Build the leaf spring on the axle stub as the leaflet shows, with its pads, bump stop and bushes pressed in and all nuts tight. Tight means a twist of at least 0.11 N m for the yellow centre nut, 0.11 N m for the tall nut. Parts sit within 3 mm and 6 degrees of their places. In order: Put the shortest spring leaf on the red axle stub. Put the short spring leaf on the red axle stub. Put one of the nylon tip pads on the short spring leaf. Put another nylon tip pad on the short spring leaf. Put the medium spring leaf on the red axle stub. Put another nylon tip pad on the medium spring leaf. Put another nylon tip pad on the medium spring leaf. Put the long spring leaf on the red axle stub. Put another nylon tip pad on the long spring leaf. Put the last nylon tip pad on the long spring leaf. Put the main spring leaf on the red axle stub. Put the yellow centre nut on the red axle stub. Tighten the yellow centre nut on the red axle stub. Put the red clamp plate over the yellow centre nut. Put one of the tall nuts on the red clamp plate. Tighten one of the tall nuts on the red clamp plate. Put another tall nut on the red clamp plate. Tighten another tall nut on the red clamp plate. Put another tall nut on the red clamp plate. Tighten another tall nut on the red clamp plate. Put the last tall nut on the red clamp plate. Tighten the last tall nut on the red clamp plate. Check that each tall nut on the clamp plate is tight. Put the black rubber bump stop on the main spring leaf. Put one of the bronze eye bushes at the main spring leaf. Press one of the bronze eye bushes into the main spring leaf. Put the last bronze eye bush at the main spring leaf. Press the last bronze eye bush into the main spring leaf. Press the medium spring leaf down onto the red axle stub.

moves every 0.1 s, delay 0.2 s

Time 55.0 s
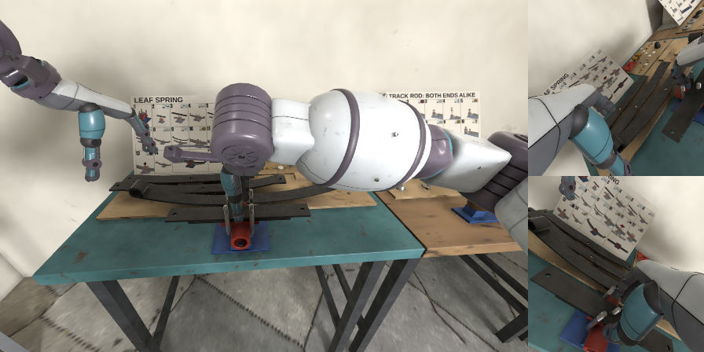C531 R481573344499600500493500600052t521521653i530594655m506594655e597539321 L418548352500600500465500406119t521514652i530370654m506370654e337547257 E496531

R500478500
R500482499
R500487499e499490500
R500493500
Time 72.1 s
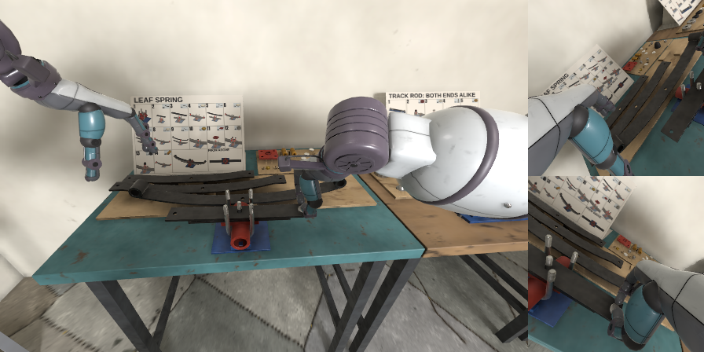C531 R520579346500600500493500600000t524543632i527572634m509555581e634544295 L418548352500600500465500406119t521514652i530370654m506370654e337547257 E496531

Rt500501502i500499502m500500512
Rt500503502i500497502
Rt500504501
Rt500505500i501496500
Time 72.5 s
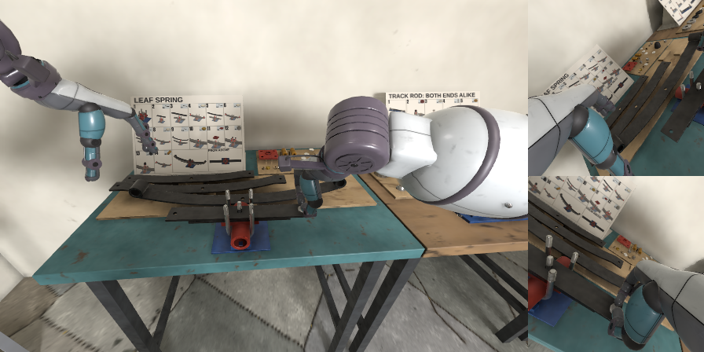C531 R520579346500600500493500600000t524544632i527570634m509554584e634544295 L418548352500600500465500406119t521514652i530370654m506370654e337547257 E496531

Rt500505500i500497500
R500501501t500501500i500499500
R500502501t500501499i500497499m500500499
R499502501t500503498i501495498m500499496
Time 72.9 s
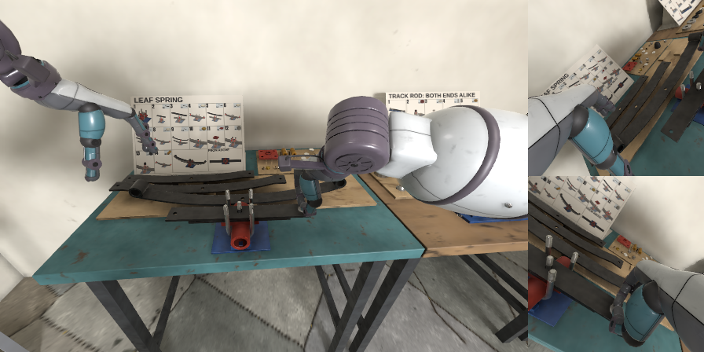C531 R520579346500600500493500600000t524549633i528566636m509555593e634544295 L418548352500600500465500406119t521514652i530370654m506370654e337547257 E496531

R499502500
R499502499m500500496
R499502499m500500496
Rm500500496
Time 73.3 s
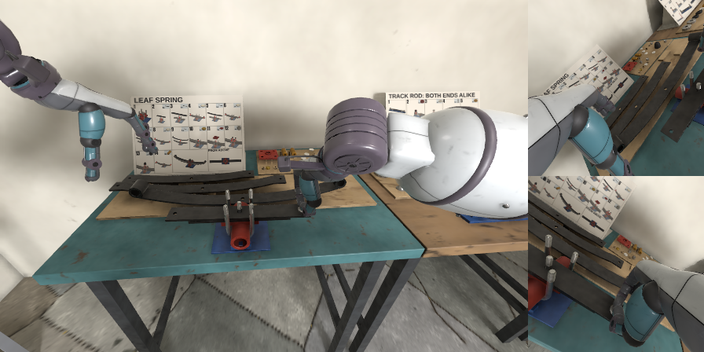C531 R520579346500600500493500600000t524549633i528565635m509554590e634545296 L418548352500600500465500406119t521514652i530370654m506370654e337547257 E496531

Rm500500496
Rm500500496
Rm500500496
R499499500i500498499m500500498 L498500501
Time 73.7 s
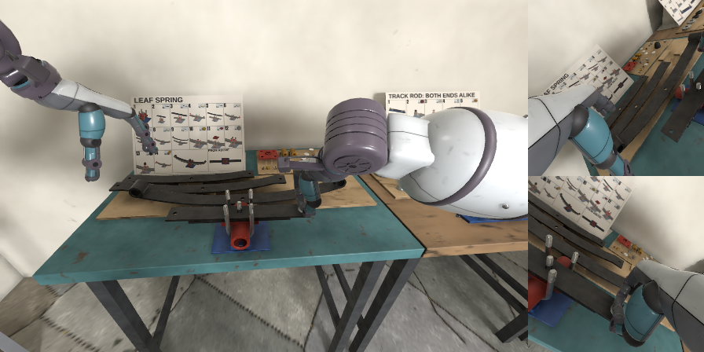C531 R520579346500600500493500600000t524549633i528564635m509554585e634545296 L418548352500600500465500406119t521514652i530370654m506370654e337547257 E496531

R499494501t500498499i499504499m500500504 L495499502501501499500
R499487502t500492500i498511500m500500504e499491502 L491499502502502498500
R499480503t500489501i498513500m500500510 L488498501502502497500
R499477506m500500507 L487497500502502497500
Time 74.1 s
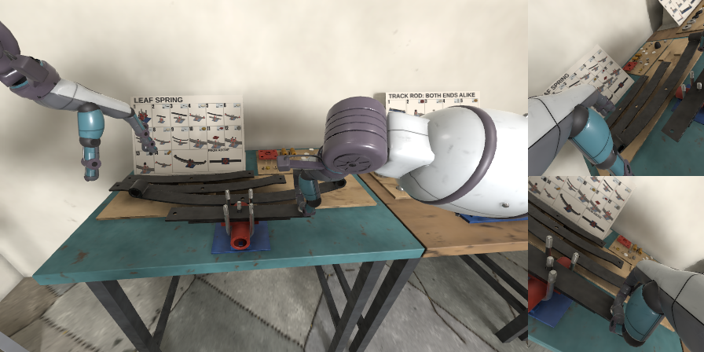C531 R520578346500600500493500600000t524549633i528566635m509554583e633544296 L417548352500600501464501407119t521514652i530370654m506370654e336548256 E496531

R498478513t500495500m500500506 L486498501503502497500
R498483524 L484499502503503496500
R498491536e492496508 L479498502504503496500
R497498543 L475497503504504495500
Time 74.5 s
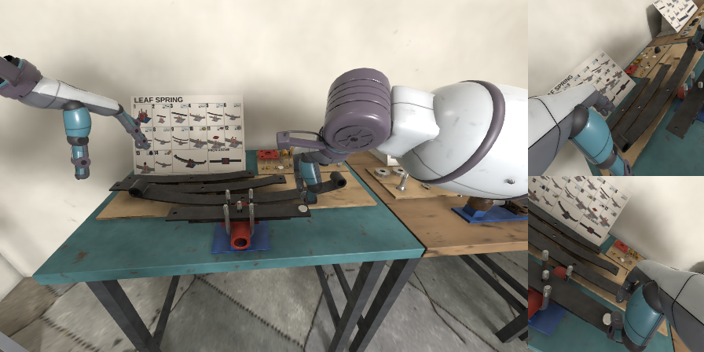C531 R519570349500600500493500600007t524538634i526578635m509554592e632540298 L412547353504600504461505408119t521514652i530370654m506370654e334548251 E496531

R496500546 L473497503504504494500
R496502548e485502513 L471498503505504494500
R497503551 L468497503505505494500
R497503551 L468496502505505494500
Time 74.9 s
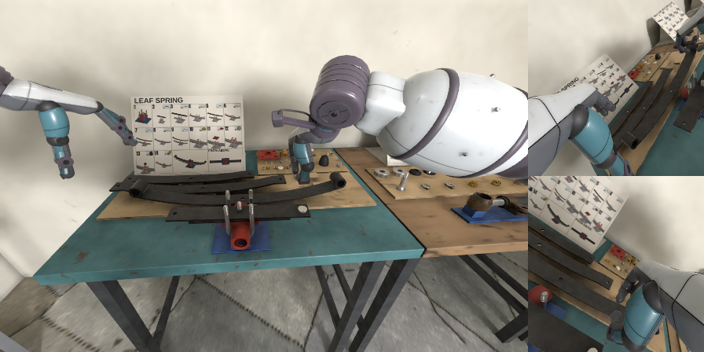C531 R518568366501600499493501600008t524537633i526579635m509554593e627540302 L403546354512599509457513411119t521514652i530370654m506370654e330549242 E496531

R496504550e482502513 L470495503505504494500
R495505549 L473495502505504494500
R494504549 L475496502505504494500
R494505550e477501515 L476498502504504495500
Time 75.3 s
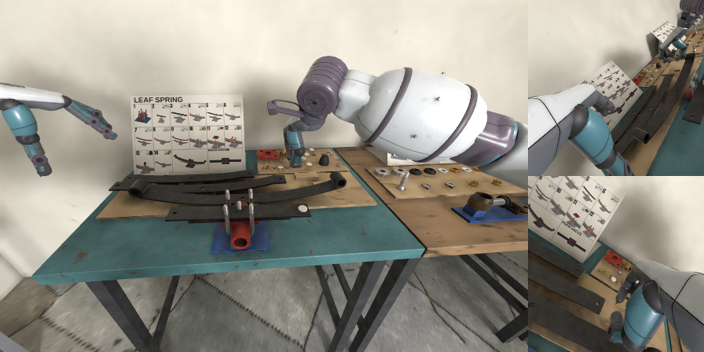C531 R517568387501600499493501600008t524537633i526579635m509554593e619540308 L390544356521597515452524415119t521514652i530370654m506370654e328549233 E496531

R496504551 L478498502503504496500e498498491
R497505548 L481498501503503496500
R498508541 L484497501503503496500
R498516532 L487500501503503497500
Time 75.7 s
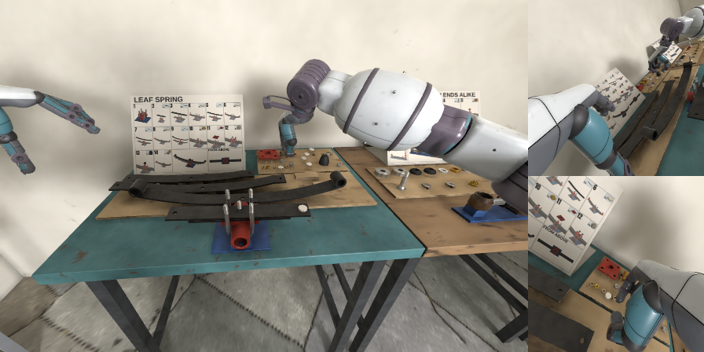C531 R515570408501600498493502600008t524537633i526579635m509554593e608539315 L381542357529594519449532420119t521514652i530370654m506370654e327548228 E496531

R498522527 L487498502502502497500
R498525520 L488497502502501498500
R499525512 L491498501501501498500
R499523505 L494499500501501499500
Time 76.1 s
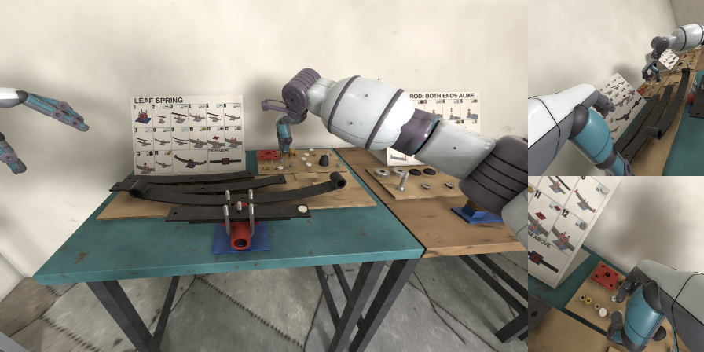C531 R514576422500600499493501600008t524537633i526579635m509554593e599543320 L375541357534591522448538424119t521514652i530370654m506370654e326548226 E496531

R500519502e503507499 L494499500501501499500
R500514501 L494499500501501499500e500500499
R500512500 L494500501501501499500
R500507500 L495499501501501499500
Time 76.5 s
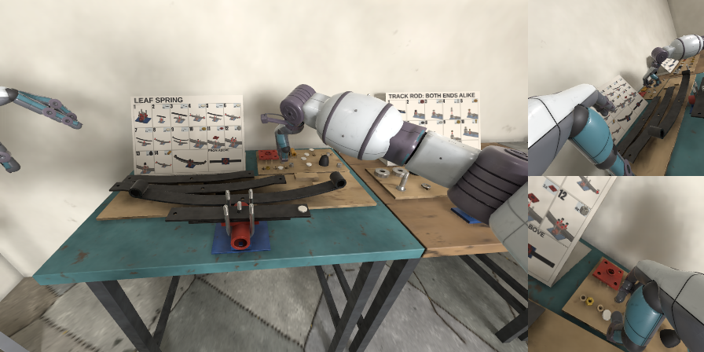C531 R513585426500600500493500600008t524537633i526579635m509554593e598546320 L371540358537590523448541425119t521514652i530370654m506370654e326549226 E496531

hold
R500501501
hold
hold
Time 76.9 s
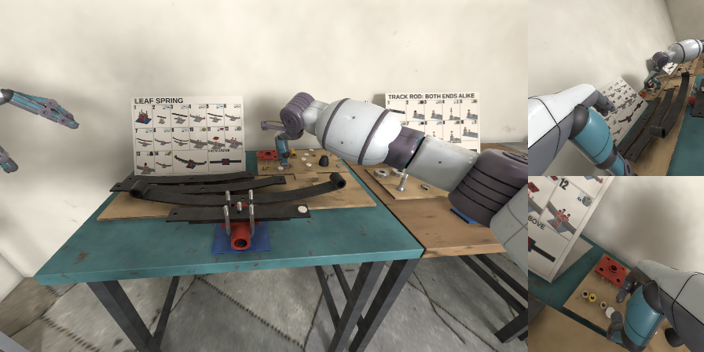C531 R513589426500600500493500600008t524537633i526579635m509554593e598548320 L369541358538589524447542426119t521514652i530370654m506370654e326549226 E496531

R500502500
R501505501
R501508501
R501509501
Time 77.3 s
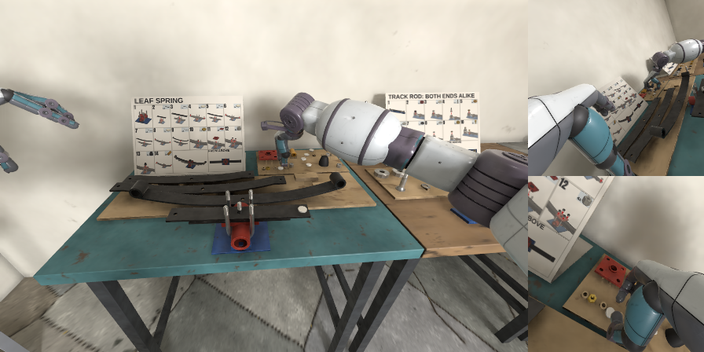C531 R513590426500600500493500600008t524537633i526579635m509554593e598548320 L369541358538589524447542426119t521514652i530370654m506370654e326549226 E496531

R500509500
R500508500
R500507500
R500506500
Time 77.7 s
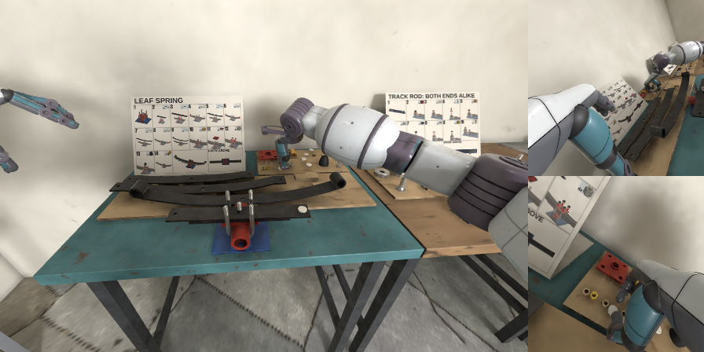C531 R514594426500600500493500600008t524537633i526579635m509554593e598550320 L369541358538589524447542426119t521514652i530370654m506370654e326549226 E496531

R499504500
hold
R500500500
hold
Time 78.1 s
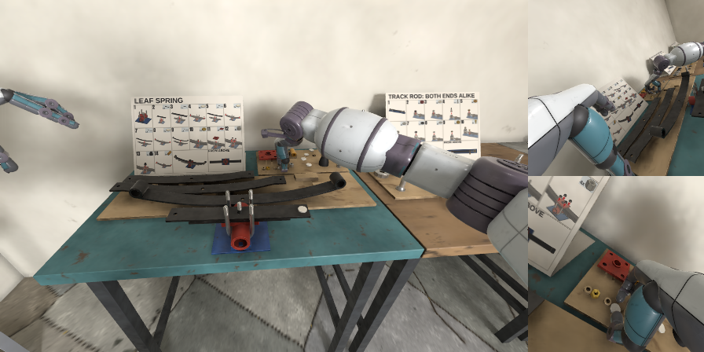C531 R513596426500600500493500600008t524537633i526579635m509554593e598551320 L369541358538589524447542426119t521514652i530370654m506370654e326549226 E496531

Rt500503500i500498500
Rt501506500i501495500
Rt500505500
Rt500504500i501495500
Rt500499499i500498499
Rt501502498i501496497m500500497
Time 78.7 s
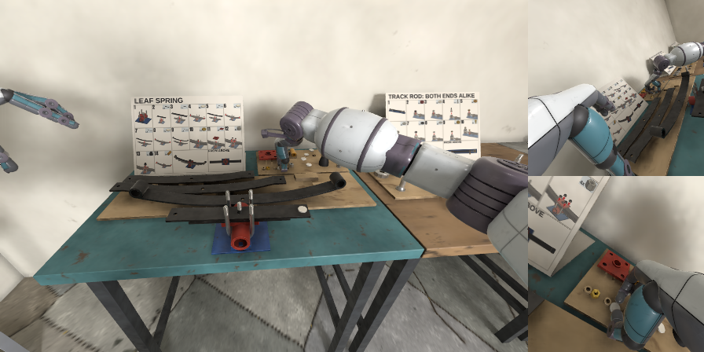C531 R514596427500600500493500600003t524541633i527576636m509554593e598551320 L369541358538589524447542426119t521514652i530370654m506370654e326549226 E496531

Rm500499496
Rt500505498
Ri500496499m500500496
Rm500500496
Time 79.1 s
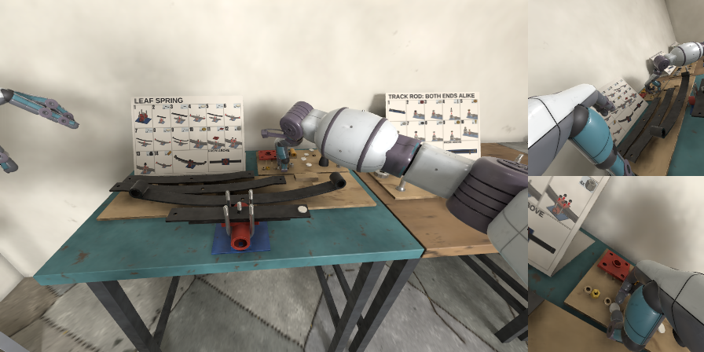C531 R514596426500600500493500600004t524540633i527575635m509554590e598551320 L369541358538589524447542426119t521514652i530370654m506370654e326549226 E496531

Rm500500496
Rm500500496
R500499500
R499497500t501504499m500501497
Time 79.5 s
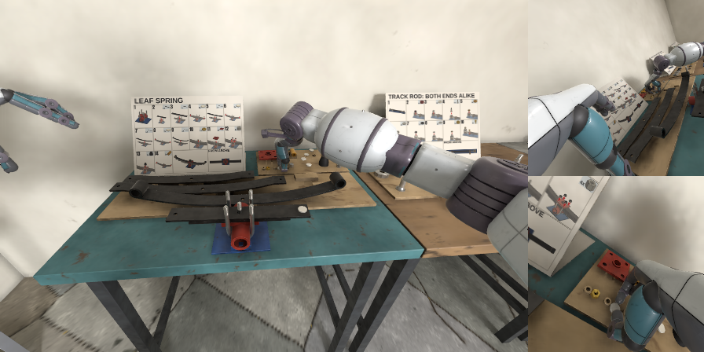C531 R514596426500600500493500600003t524540633i526575636m509553586e598551320 L369541358538589524447542426119t521514652i530370654m506370654e326549226 E496531

R499494499
R500493499
R501492499
R501492500
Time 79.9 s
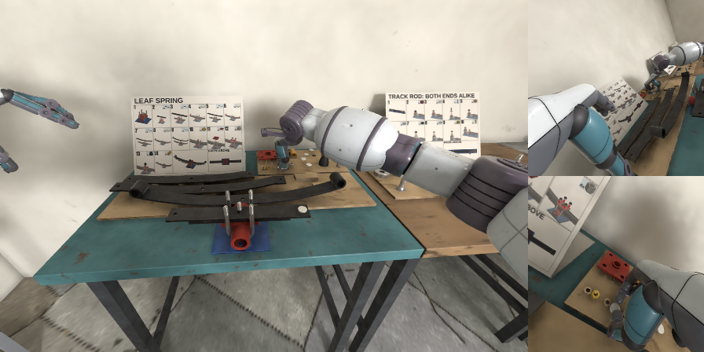C531 R513594426500600500493500600004t524540633i526575636m509554582e598551320 L369541358538589524447542426119t521514652i530370654m506370654e326549226 E496531

R501493500
R500494500
R500496500
hold
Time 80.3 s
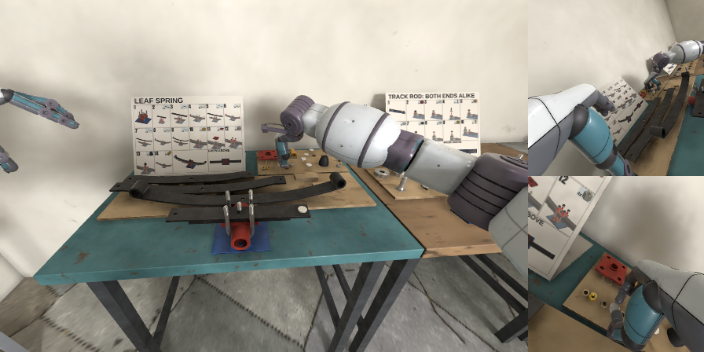C531 R514591426500600500493500600004t524540634i526575636m509554582e598550320 L369541358538589524447542426119t521514652i530370654m506370654e326549226 E496531

hold
R500495500
R500489498
R500483496
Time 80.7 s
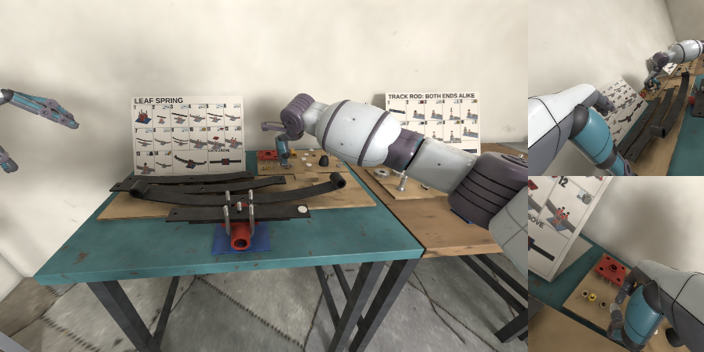C531 R514590426500600500493500600004t524540634i526575636m509554582e598549320 L369541358538589524447542426119t521514652i530370654m506370654e326549226 E496531

R501479495
R501473493e505486499
R501469490
R498466487
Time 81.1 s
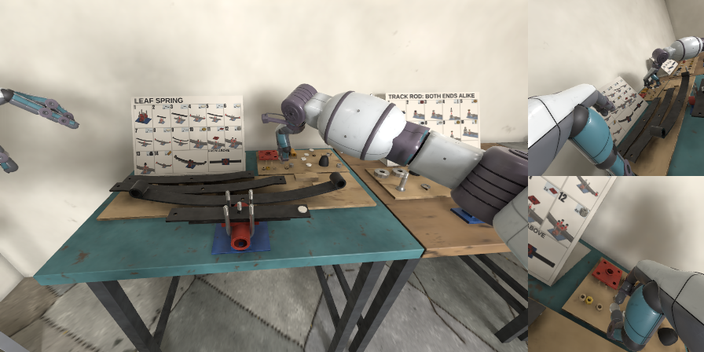C531 R514582425500600500493500600004t524540634i526575636m509554582e599547320 L369541358538589524447542426119t521514652i530370654m506370654e326549226 E496531

R493466485
R483476480
R472487476e493491503
R465494475 Le499496498
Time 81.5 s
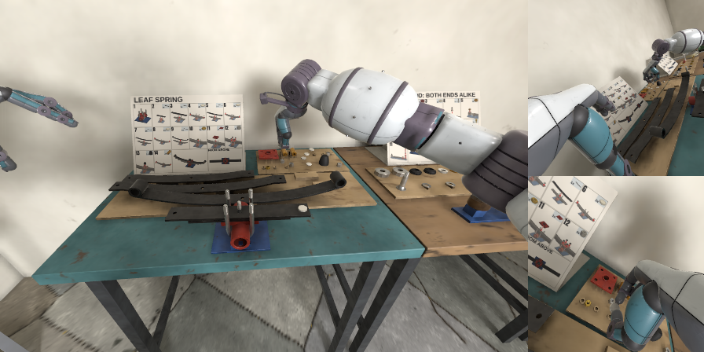C531 R512568419500600500493500600004t524540634i526575636m509554582e600540319 L369540358538589524447542426119t521514652i530370654m506370654e326549226 E496531

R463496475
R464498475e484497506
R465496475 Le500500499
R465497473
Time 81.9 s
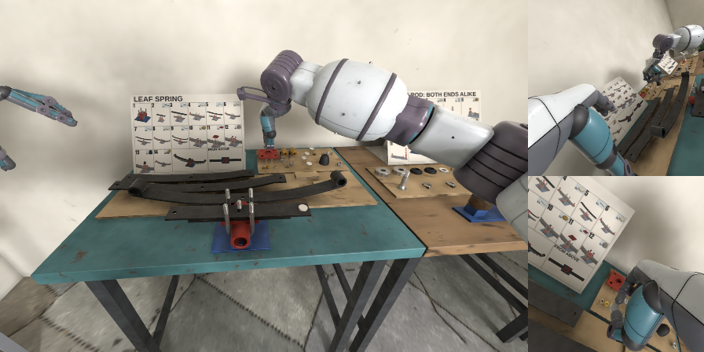C531 R498565408500600500493500600004t524540634i526575636m509554582e596537321 L369540358538589524447542426119t521514652i530370654m506370654e326548225 E496531

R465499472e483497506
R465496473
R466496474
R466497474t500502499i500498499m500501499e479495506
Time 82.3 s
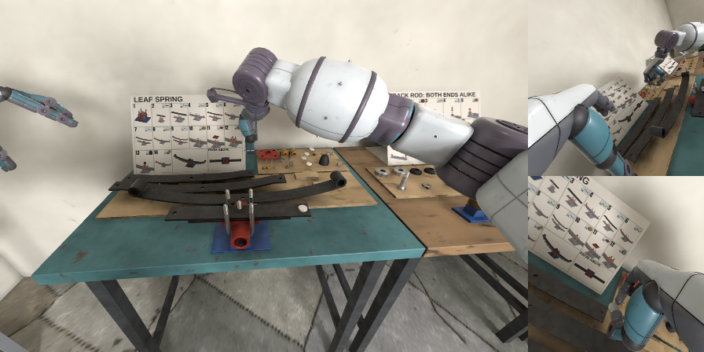C531 R483564397500600500493500600001t524542633i527572635m509554582e589536323 L369540358538589524447542426119t521514652i530370654m506370654e326548225 E496531

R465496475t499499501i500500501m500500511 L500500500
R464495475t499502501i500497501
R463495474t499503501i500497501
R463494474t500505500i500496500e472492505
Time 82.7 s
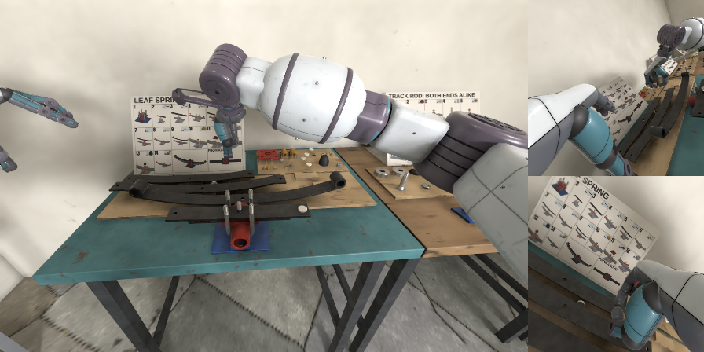C531 R466562385500600500493500600000t524544633i527570635m509554590e577534327 L369541358538589524447542426119t521514652i530370654m506370654e326548225 E496531

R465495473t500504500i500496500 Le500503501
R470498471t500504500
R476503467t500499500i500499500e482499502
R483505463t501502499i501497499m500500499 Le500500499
